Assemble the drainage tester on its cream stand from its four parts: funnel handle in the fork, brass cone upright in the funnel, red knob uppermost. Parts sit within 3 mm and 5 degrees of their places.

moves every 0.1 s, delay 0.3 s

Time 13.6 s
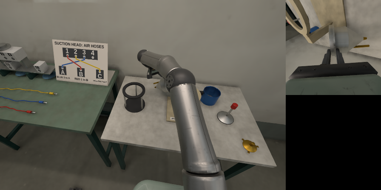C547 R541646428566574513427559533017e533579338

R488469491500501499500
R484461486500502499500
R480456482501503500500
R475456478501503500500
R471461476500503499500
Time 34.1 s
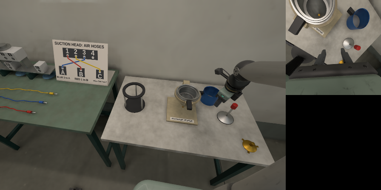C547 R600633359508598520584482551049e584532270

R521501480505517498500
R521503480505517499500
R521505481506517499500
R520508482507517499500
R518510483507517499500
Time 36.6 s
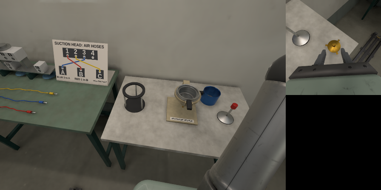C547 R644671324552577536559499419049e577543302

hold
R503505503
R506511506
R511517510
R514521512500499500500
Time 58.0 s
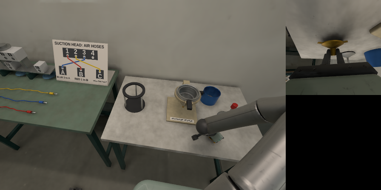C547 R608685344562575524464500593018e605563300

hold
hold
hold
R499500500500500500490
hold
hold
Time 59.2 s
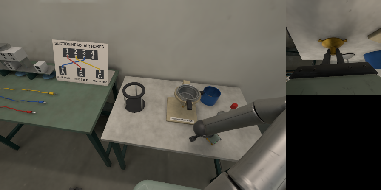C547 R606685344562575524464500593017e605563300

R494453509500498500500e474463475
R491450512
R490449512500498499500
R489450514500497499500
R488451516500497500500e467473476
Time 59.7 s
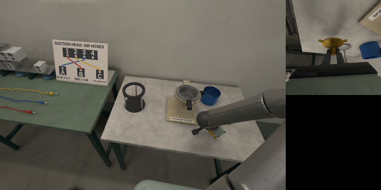C547 R604664347561575525462500592017e592543288

R485452519501497500500e471479478
R483454522501497500500
R479460525500496500500
R476468530500496500500
R473480535500497499500
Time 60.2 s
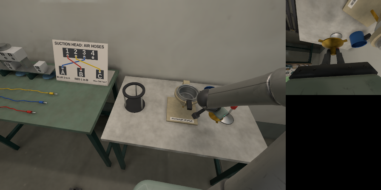C547 R597637355560575529457500590017e573529276

R469492539500497499500
R467500541501497500500
R466500541501497500500e508521539
R469503537500497500500
R476510529
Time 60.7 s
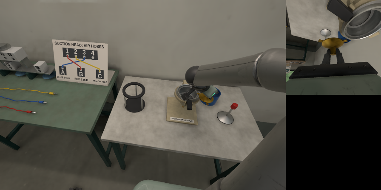C547 R582626374558575532451500587017e573533287

R484516518501499500500
R493518508
R499516501
R501511499
R501506499
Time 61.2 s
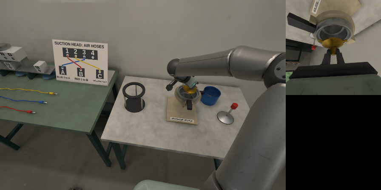C547 R569631390557575534448500586017e574543303

R500502500
hold
hold
hold
R500499500
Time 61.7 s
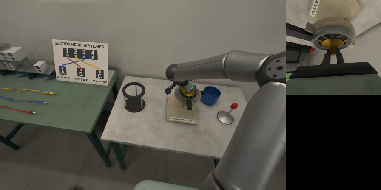C547 R569636390557575535448499586017e575544305

R501500500
R501501500
R500502500
R499503500
R499504500
R500504500
R500504500
R500504500
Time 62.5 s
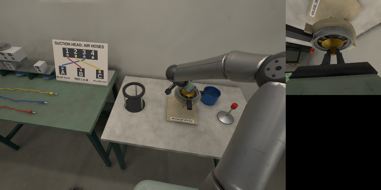C547 R569637390557575535448499586017e575545305

R500504500
R500504500e504504503
R500503500
R500503500
R499504499
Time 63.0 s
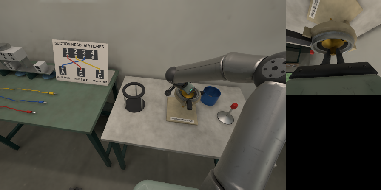C547 R569640390557575535448500586017e576546307

R499505499
R500504499
R500504500
R500504500
R500504500
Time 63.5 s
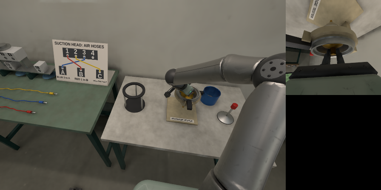C547 R569643390557575535448500586017e576548308

R500503500
R500504500
R500504500
R500504499
R500504499
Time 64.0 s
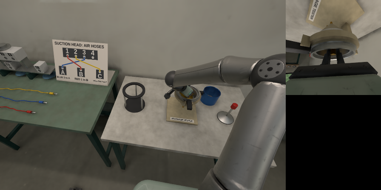C547 R569646390557575535448499586017e576549310

R499504500
R499504500
R499503500
R500503500
R500502500
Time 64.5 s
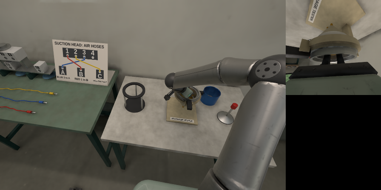C547 R569648390557575535448499586017e576550311

R500499500
hold
hold
hold
hold
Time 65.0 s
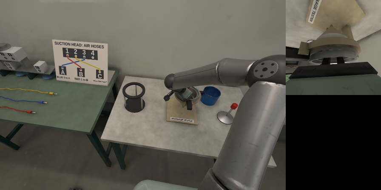C547 R569649390557575535448499586017e576550311

hold
R500500500500500500517
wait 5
R495494497
R489487494
R482478490
R480472488500501501500
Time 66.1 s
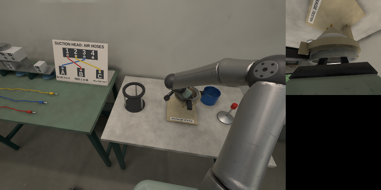C547 R569649390557575535448500586034e576550311

R489474491504505503500
R503481497508509506500
R514488501510511508500e508493485
R518491503511511508500
R519493504511511508500
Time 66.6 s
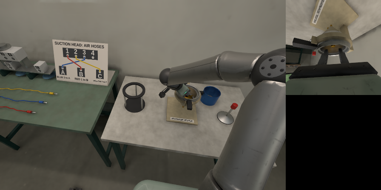C547 R562637385556575535453494588034e572541303

R519493505510511508500
R520494505510512508500
R520495504511512508500
R519496504511512509500
R520496505510511509500
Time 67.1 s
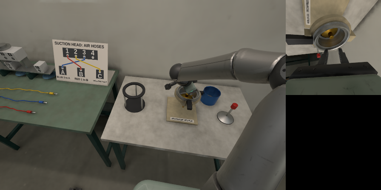C547 R572632387552576539475470592034e576539297

R521497506510511508500e510501493
R520497505510512508505e511502494
R520497505509512509500
R520497505509511509497
R520499505510512509500
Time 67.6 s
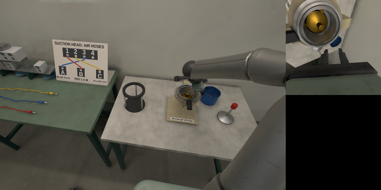C547 R583630390549576543503450587035e580539292

R520500505510512509500
R520500505509511509500
R519500504509511509500
R518502504509512510500
R517503504509512510500
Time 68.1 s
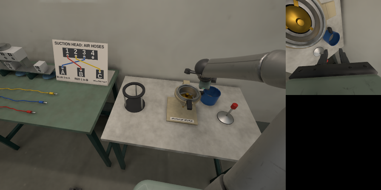C547 R594629393546576546531438572036e584540290

R518505504509512509505e512506499
R518506504509512509500
R517508505509511510497
R515508504508511510500
R515510504508512510500
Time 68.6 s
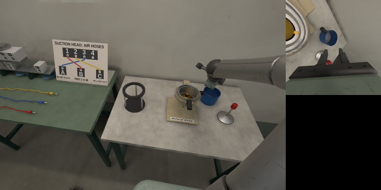C547 R604631395542576549557436551041e590542289

R514511504508512510500
R513513503508512511500
R513514503508512511500
R512515503507512510504
R511517503507511510500e513513503
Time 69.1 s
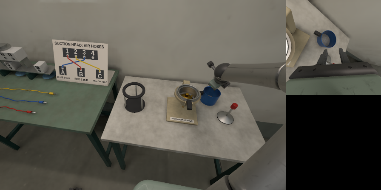C547 R612637398538577552578443526039e595547290

R511517503508511511497
R511517503508512511500
R510518503507512511500
R510518503507511511500
R511517503507511511500
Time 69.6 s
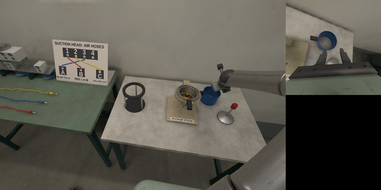C547 R618645399534577554591459499040e602553291

R511517504508512511500
R512517504508512510500
R511517503507512510500
R510518504506511510500e516521500
R510518506506509509500e516522500
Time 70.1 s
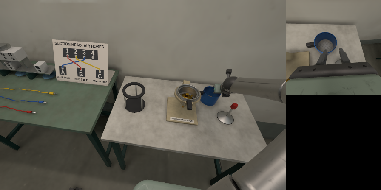C547 R624655402531576558595482473040e608561293

R509515506504506506500
R505510506502503502500
R502505504
hold
R500500500
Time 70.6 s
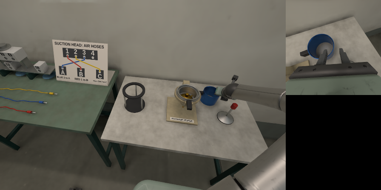C547 R630664404529575560590499457040e614571294

hold
R500501501
R501505504500500501500
R503510507
R506517513
R508521517501500500500
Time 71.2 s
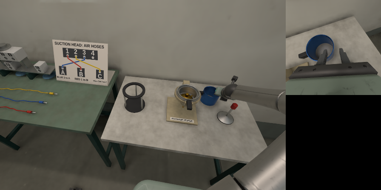C547 R630666406529574560590499457040e615572295

R507521516
R505518512
R504513509
R503508507
hold
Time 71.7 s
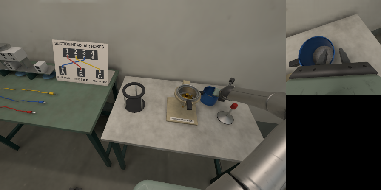C547 R634676413529574560590500457040e615583302

R500501501
R500500500500500500460
hold
hold
hold
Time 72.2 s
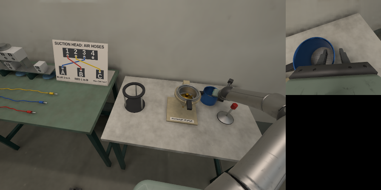C547 R634678415529574560590500457032e615585304

hold
hold
R500491501
R500481501
R499468500501500501500
R496460499501499501500e497477488
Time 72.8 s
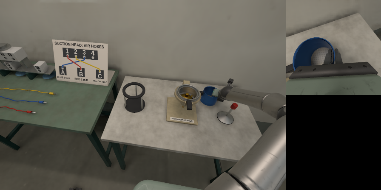C547 R634678415529574560590500456009e615584304

R491451497501497501500e497473483
R486448494500497501500e495470481
R483446493500496501500e494470480
R482446493500496501500e494473479
R481446493501496501500e494475478
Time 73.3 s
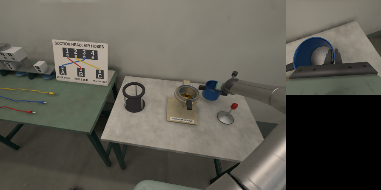C547 R632658414527574561591500459009e612571297

R478447492501495501500e494477479
R477450491501495501500e494478479
R474454489501495501500e492479480
R465465485500495501500e488477480
R457475480500495500500e484475480
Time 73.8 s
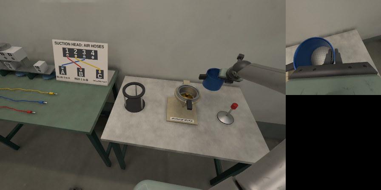C547 R621629410522575563595500468009e608557286

R452486477501495500500e481474480
R450495475501495501500e478475482
R450499477500496501500e477477486
R453501480500496501500
R464507485
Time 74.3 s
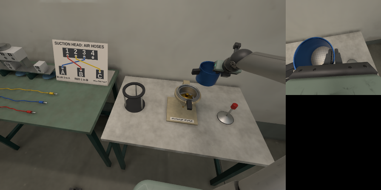C547 R599615399516574565597499477009e598543275

R476512489500498501500
R487511495
R495507498
R499504499
hold
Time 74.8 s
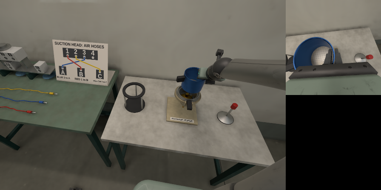C547 R580619391513574566598499482009e588535273

R499499500500500502500
hold
hold
R500503498499500501500
R501508497497500502500
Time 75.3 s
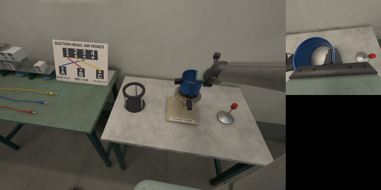C547 R579621391512574566598500482009e589536273

R501511497497500502500
R500510498
R499509499
R500509499e503504504
R499508499
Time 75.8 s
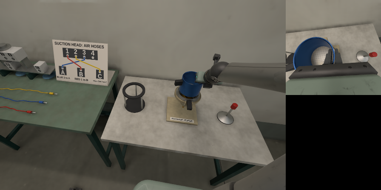C547 R580625390511577563598500482009e590537275

R500506499
hold
hold
R500499499500500501500
hold
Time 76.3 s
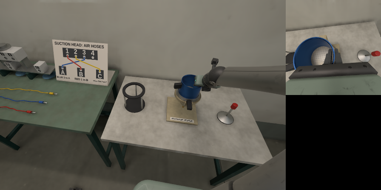C547 R580629390511577563598500482009e591538277

hold
R500500500500500500515
hold
hold
hold
hold
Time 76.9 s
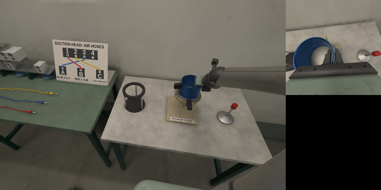C547 R580629390511577563598500482024e591538277

hold
R499494495
R499487489
R498477482
R501473478500500500511e493489468
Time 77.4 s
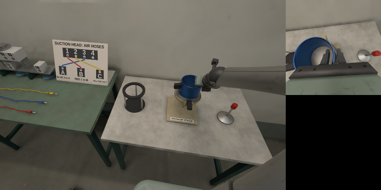C547 R579628389511577563598501482024e590537276

R519479479500504500500e500495471
R539490483499508500528e506500478
R550497486499510500500e509503484
R553501487500510500512e509504488
R552508489500511499500e507504495
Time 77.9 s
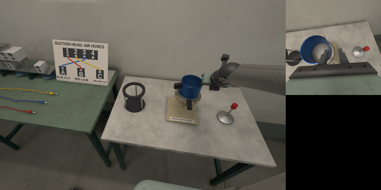C547 R587618379515577562597501476052e589533261

R549517490500512499505
R544527490500512499500
R540534490501511499500e503504516
R534539492501511499500e509509520
R529542495501511500500e517515521
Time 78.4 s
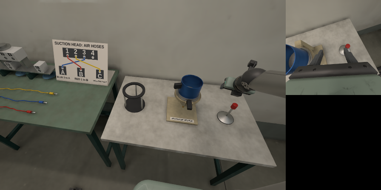C547 R615625372528577557590500456069e592535261

R523539498500509500500e523520517
R518533500500506499504
R512523502501504499500
R506514503
R502506502500500500497
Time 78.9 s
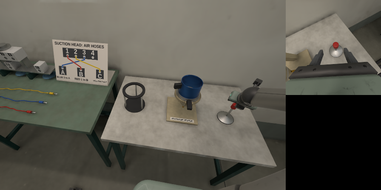C547 R630646370538576552581500441069e602544270

hold
R500500500
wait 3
R502505503
R505511507500501500500
R509518511
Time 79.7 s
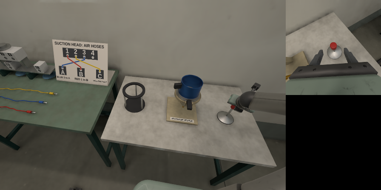C547 R632649371539576552580500440070e605547271

R511522513
R511522513
R509518512
R506513509
R504508506
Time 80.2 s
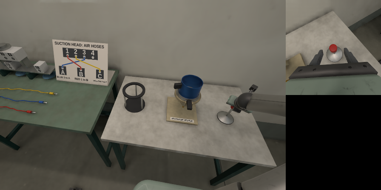C547 R636658376539576552580500440070e612557277

R502504503
hold
hold
R499500499500500500460
R500500499500500500460
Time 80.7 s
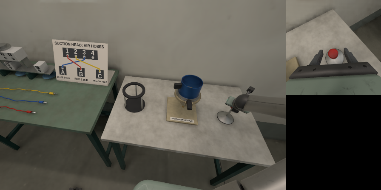C547 R639663380539576552580500440070e615561280

R500500500500500500460
R500500500500500500470
hold
hold
R500492500
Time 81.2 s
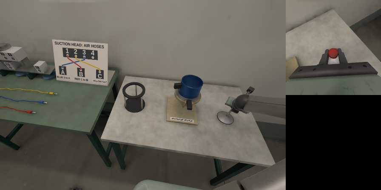C547 R639663380540576552580500440029e615561280

R500484500
R498473501
R495464502500499500500
R491456503500497500500
R489451503500496499500e479474487
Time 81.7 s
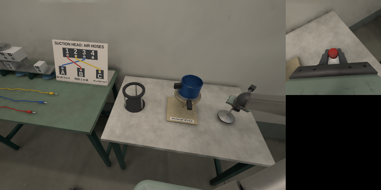C547 R638657380539576552580500440029e611556279

R487449503500495499500e483478482
R486450502500495500500e486482480
R485451501500494500500e489486479
R485451501500494500500e492489479
R485450502501494500500e494492481
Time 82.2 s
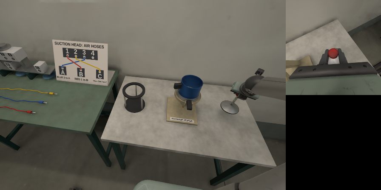C547 R632631381535576554584500446029e600543271

R484450504501494500500e496494484
R483450504500494500500e496495487
R481451504500494500500e496496490
R478453504500494500500e495496492
R473457504500494500500e494495495
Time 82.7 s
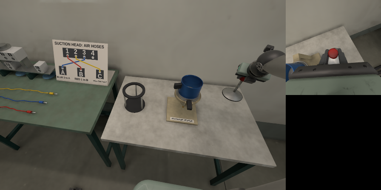C547 R623604382528577557590500456029e597538261

R466464506501494500500e491494498
R460473507501493500500e489493501
R453485509501493500500e487493505
R448494510501494500500e485492508
R446499510501495500500e484492509
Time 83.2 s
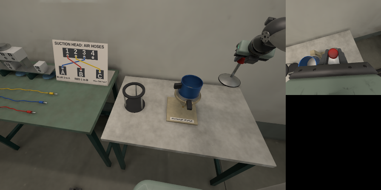C547 R606583385521577561595500467029e593535259

R447500509500494500500
R451499508500494500500
R456500506501495500500
R467506503501496500500
R480512502e495499506
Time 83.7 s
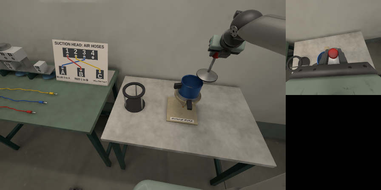C547 R577582390514576563598500478029e584531264

R491512501500499500500
R497509500
R499504499
hold
hold
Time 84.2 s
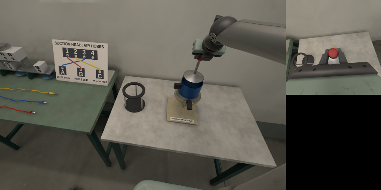C547 R566587391512576564598500482029e581530266

R500504500498500500500
R500509500497499500500
R500511500
R500511498499500500500
R500513499
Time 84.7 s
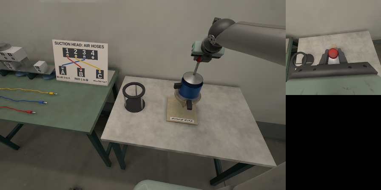C547 R566589391511577562598500483029e581530268

R501517499
R500521499
R500524500e500501507
R500527500e501502509
R500527500e500502509
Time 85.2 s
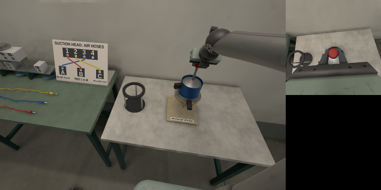C547 R566599391511578562598500483029e581530270

R500523500e499502508
R500517499e499501506
R500511499e499501504
R500507499e499501503
R500503499e500500501
